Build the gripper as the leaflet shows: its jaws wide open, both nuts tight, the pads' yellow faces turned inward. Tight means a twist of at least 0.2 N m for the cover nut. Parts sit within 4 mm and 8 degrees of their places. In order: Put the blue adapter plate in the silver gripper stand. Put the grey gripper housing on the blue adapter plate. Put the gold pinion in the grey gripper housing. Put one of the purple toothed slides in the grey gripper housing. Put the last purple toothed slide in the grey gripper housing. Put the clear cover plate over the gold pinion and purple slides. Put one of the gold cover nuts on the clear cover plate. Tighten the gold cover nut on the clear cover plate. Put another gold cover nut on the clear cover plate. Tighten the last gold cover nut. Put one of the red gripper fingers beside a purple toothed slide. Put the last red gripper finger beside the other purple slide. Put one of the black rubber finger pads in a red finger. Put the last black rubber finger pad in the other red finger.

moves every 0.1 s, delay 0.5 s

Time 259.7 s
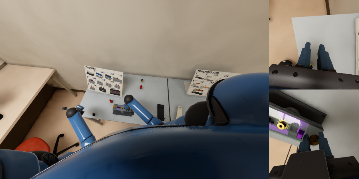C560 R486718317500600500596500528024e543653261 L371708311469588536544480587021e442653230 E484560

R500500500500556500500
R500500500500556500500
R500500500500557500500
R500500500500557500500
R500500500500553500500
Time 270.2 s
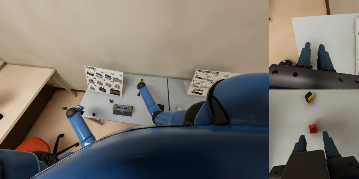C560 R516720382507586550599500486044e538650280 L371708311469588536544480587021e441653230 E484560

R501512507
R501508505
R501504502
hold
hold
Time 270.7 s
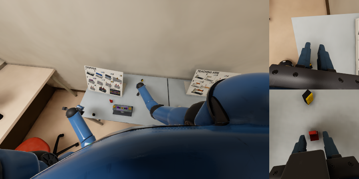C560 R516730388509586549598500482044e535647289 L371708311469588536544480587021e441653229 E484560

R500500500500500500460
R500500500500500500460
R500499500500500500460
hold
R500500500500500500460
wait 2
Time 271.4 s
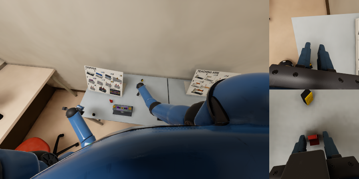C560 R517733390509586549598500482044e534645294 L371708311469588536544480587021e441653230 E484560

hold
hold
hold
hold
hold
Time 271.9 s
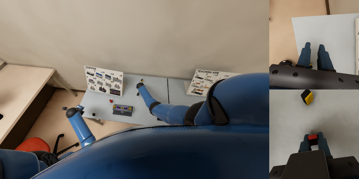C560 R517733390509586549598500482021e534645294 L371708311469588536544480587021e441653230 E484560

R500491500
R500481500
R499474497499500501500
R497471493
R491470484497494501500
R485470474494487500500
R480473465493481499500
R477477460493477500500
R475480457493474500500
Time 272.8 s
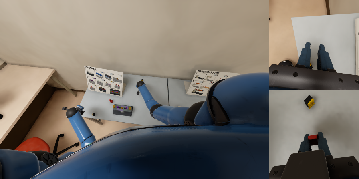C560 R516724389508587549598501482021e535646289 L371708311469588536544480587021e441653230 E484560

R474483455494472500500
R474485454495470501500
R474486454496468502500
R473488454498467503500
R473490455500467504500
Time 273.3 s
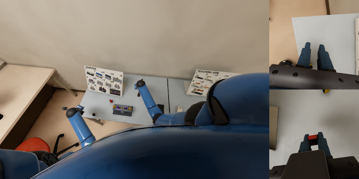C560 R506709371494592540599500514021e539651275 L371708311469588536544480587021e441653230 E484560

R474491455501467504500
R475494455503468505500
R476498457504469506500
R477502460505471506500
R481509467505475505500
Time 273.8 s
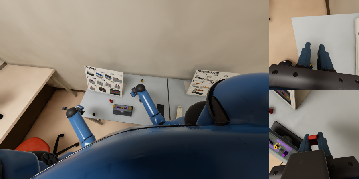C560 R492701346473593524575504566021e544653262 L371708311469588536544480587021e441653230 E484560

R486515476504481504500
R492517486502490503500
R496514494501497502500
R499508497
R500503499
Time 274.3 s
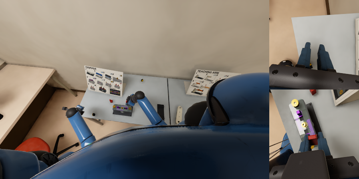C560 R479700323454588510526502597021e550652252 L371708311469588536544480587021e441653230 E484560

hold
hold
R501500500
R501501500
R501503500
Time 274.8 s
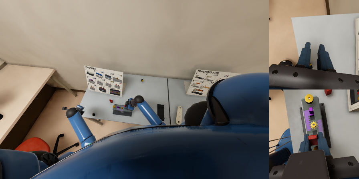C560 R476706318450586507513500599021e552652249 L371708311469588536544480587021e441653230 E484560

R501504500
R500504500
R500504500
R500505500
R500505500
R500506500
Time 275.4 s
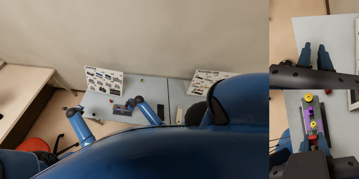C560 R476707318450586507513500599021e552652249 L371708311469588536544480587021e441653230 E484560

R500505500
R500504500
R500504500
R500504500
R500504500
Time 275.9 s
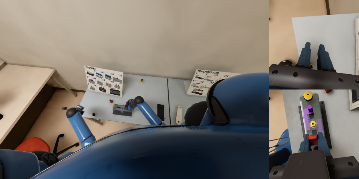C560 R476710318450586507513500599021e552652249 L371708311469588536544480587021e441653230 E484560

R500505500
hold
hold
R500500500
hold
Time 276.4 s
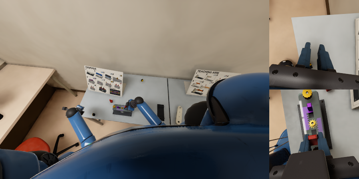C560 R476713318450586507513500599021e552652250 L371708311469588536544480587021e441653230 E484560

hold
hold
R500500500500500500515
R500500500500500500510
hold
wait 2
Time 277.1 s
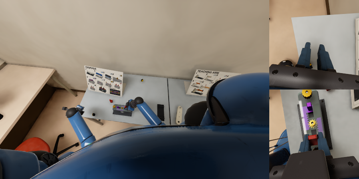C560 R476713318450586507513500599021e552652250 L371708311469588536544480587021e441653230 E484560

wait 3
R505492499 L508499504499498499523
R511484499 L518499508498497499500
R515479498 L526498512497497499500
R518477499500501499500 L533498515496496498500
R527480504502504496500 L539498519495496497500
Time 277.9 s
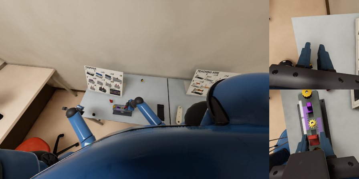C560 R476713318450586507513500599031e552652250 L371708311469588536544480587021e441653230 E484560

R537486510505507493500 L544498521495495497500
R541496514508509491500 L545498522495494497500
R542505517510510490500 L546499522494493497500
R541510518511510489500 L546499522494492497500
R538512517511509490500 L546500522495491497500
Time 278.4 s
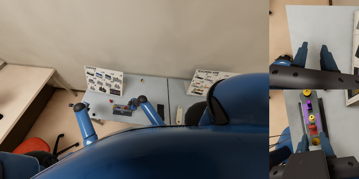C560 R484704318451587508515499599031e554651245 L384707318470591529538484591040e441653230 E484560

R533511515510507491500 L546502522496489497500
R528510513509506492500 L545503522496488497500
R521508510507505494500 L543506522496488497500
R515506507505503496500 L540511521496488497500
R508503504 L531516516497488498500
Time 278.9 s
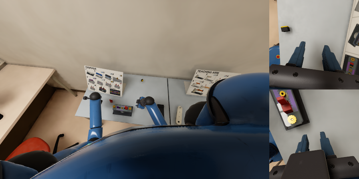C560 R506704326470591530529479593031e556649236 L410707330471595515525492597044e440652240 E484560

L521519512499490498500
L510519507500495499500
L501516502
L499509500500500499500
hold
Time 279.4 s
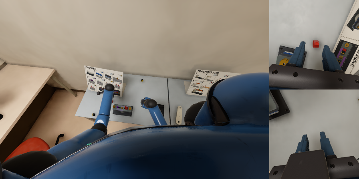C560 R518708331483589543534464587031e556648231 L433711341473596501502499600044e443648259 E484560

R500500500
hold
L499501500
L497507499500499500500
L495513499500498500500
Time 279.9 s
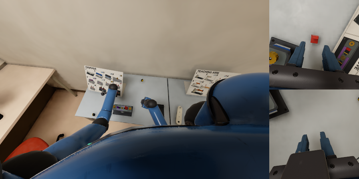C560 R518708332483588543534464587031e556648231 L437719344474597498494500600044e445644267 E484560

L493518499500497500500
L492520499500497500500
L493520499500498500500
L494518500
L496514500
L497510500
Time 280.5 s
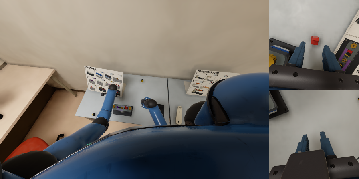C560 R518709332483588543534464587031e555648231 L436722344474597498493500600044e445644268 E484560

L499505500
L500501499
hold
L500500499500500500460
L500500500500500500460
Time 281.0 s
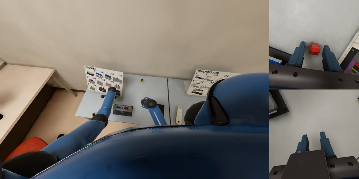C560 R518709332483588543534464587031e555648231 L432733343474597497490500599044e444641273 E484560

L500500500500500500460
hold
L500500500500500500460
hold
hold
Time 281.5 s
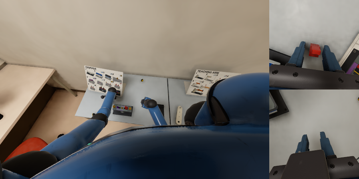C560 R518709332483588543534464587031e555648231 L432734343474597497490500599044e444641274 E484560

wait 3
L500490499
L500479499501499500500
L501475499502495500500
L502474498502489499500
L504475496504480498500
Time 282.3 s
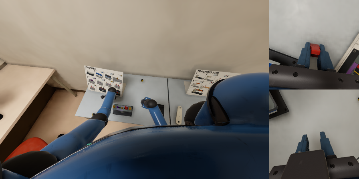C560 R518709332483588543534464587031e555648231 L432734343474597497490500599021e444641274 E484560

L506478494506472497500
L508480492507468496500
L509482491506467496500
L510485491505467495500
L510487491505466494500
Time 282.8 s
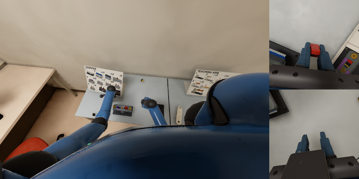C560 R518709332483588543534464587031e555648231 L432724343475597498481497598021e444644268 E484560

L510488490504466495500
L510488490503467495500
L511489490502466494500
L511490490502466494500
L511490490501466494500
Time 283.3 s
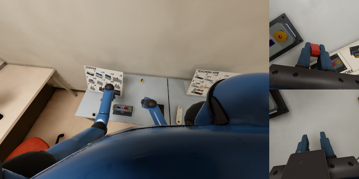C560 R518709332483588543534464587031e555648231 L437713339484599497429490570021e443647261 E484560

L511491489500466494500
L511492489499466494500
L511493489498466494500
L511493490497466494500
L511494490496466494500
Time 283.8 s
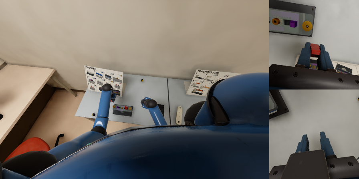C560 R518709332483588543534464587031e555648231 L443706333496600497401497511021e443649255 E484560

L510496490495467494500
L510497490495467494500
L510500490494467495500
L509503491493469496500
L507506493494473496500
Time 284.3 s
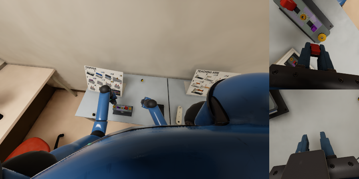C560 R518709332483588543534464587031e555648231 L449702327510599497415507448021e442650249 E484560

L506510495495478497500
L504513497497485499500
L502512498498492499500
L500508499
hold
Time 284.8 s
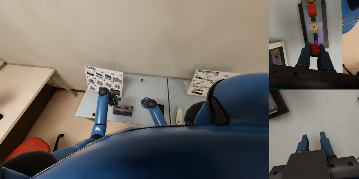C560 R518709332483588543534464587031e555648231 L455701322521598496463505407021e442651244 E484560

hold
hold
L500500500
L501502500500499500500
L501503500
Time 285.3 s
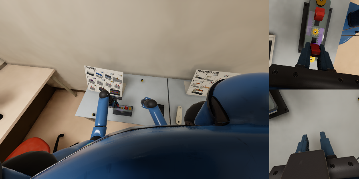C560 R518709332483588543534464587031e555648231 L456707320526597496487500401021e442652242 E484560

L500504500
L500505500
L500505500
L500504500
L500504500
L500505500
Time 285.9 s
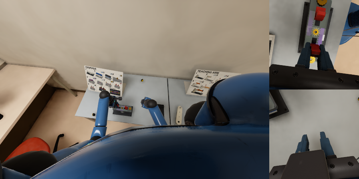C560 R518709332483588543534464587031e555648231 L456708320526597497488500401021e442652242 E484560

L500505500
L500504499
L500504499
L500505500
L500505500
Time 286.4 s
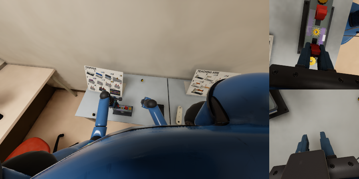C560 R518709332483588543534464587031e555648231 L456711320526597497487500401021e442652242 E484560

L500503500
hold
hold
L500500500
hold
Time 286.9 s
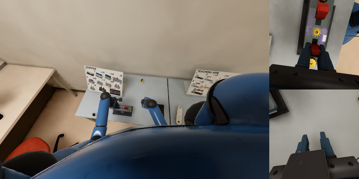C560 R518709332483588543534464587031e555648231 L456714320526597497487500401021e442652242 E484560

hold
hold
L500500500500500500514
L500500500500500500510
hold
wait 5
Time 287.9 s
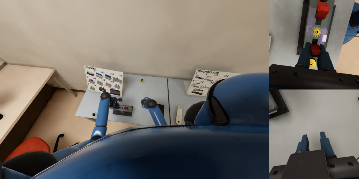C560 R518709332483588543534464587031e555648231 L456714320526597497487500401021e442652243 E484560

L498492500
L495483500500500500507
L493478500
L490477500501501501500
L479478499503507503500
L468483497505512506500
L458492493508515509500
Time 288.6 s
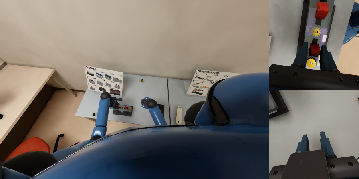C560 R518709332483588543534464587031e555648231 L456713320526597497487500401031e442652242 E484560

L452500488510517512500
L451503485511518514500
L451505482511519516500
L452505480511519517500
L454503479511518518500
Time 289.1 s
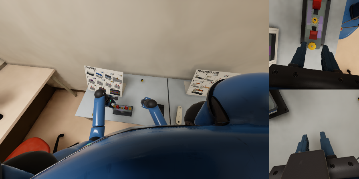C560 R518709332483588543534464587031e555648231 L446701320521598499478504403038e441652241 E484560

L455503479510517519500
L458503481509516518500
L463505486506514516500
L470508491504511513500
L480511498503506508500
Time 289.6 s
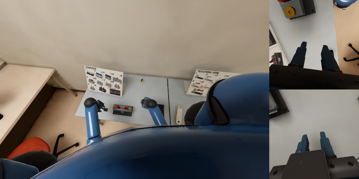C560 R518709332483588543534464587031e556648231 L417703310495598519441512420038e445652221 E484560

L488512502502503504500
L495508502500501502500
L499502501500500501500
hold
hold
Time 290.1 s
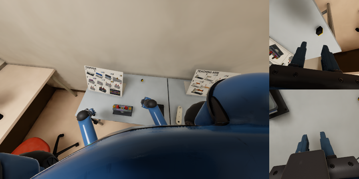C560 R518708332483588543534464587031e555648232 L397706303476591535420502440038e451651213 E484560

L499503499497506500500
L498506500494512499500
L496510500493517497500
L496515500491522496500
L495519501491525496500
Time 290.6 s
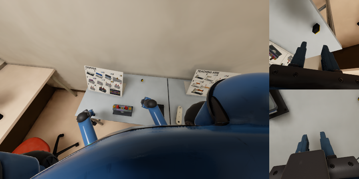C560 R518709332483588543534464587031e555648231 L395709303474590536419500441038e451651213 E484560

L495523502493525496500
L497526504496517498500
L499527506498509500500
L499526506
L499524506
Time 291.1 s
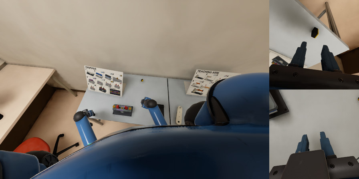C560 R518709332483588543534464587031e555648231 L394713303486594531407498464038e448652220 E484560

L500519505
L500513503500500500462
L500506502
hold
hold
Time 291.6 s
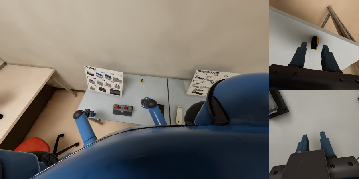C560 R518709332483588543534464587031e556648231 L392728305497597526400500491038e442653229 E484560

L500500499
hold
hold
hold
hold
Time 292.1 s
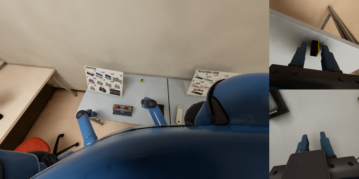C560 R518709332483588543534464587031e556648231 L392734307497597526400499491034e440653231 E484560

hold
L500490500
L501480500
L503473501
L508470501500501500500
L520467503
L531466505500501499500
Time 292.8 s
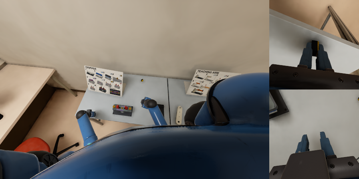C560 R518709332483588543534464587031e555648231 L392734307497597526400500491015e440653231 E484560

L539469505500503499500
L544472506500504500500
L547475507500505500500
L549478507500506499500
L550480507500506499500
